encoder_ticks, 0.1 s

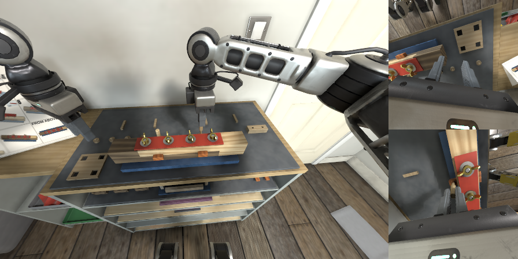R joints 92 17 -83 90 92 -98 -21, 440 -25 141, 0 -2 -100, -100 -9 0, 11. L joints 113 72 -101 119 102 -96 -157, 362 301 166, 0 0 -100, 41 91 0, 40. Torso joints 404. Base. Head 0 45. Camera 121 0 420, 71 0 -71, 0 -100 0
3099,2240,1099,3073,3097,931,1804,11,3336,2864,900,3404,3207,954,264,40,404,0,0,2048,2047,2560

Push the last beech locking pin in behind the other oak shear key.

3096,2241,1097,3078,3093,934,1806,0,3336,2864,900,3404,3207,954,264,40,404,0,0,2048,2047,2560
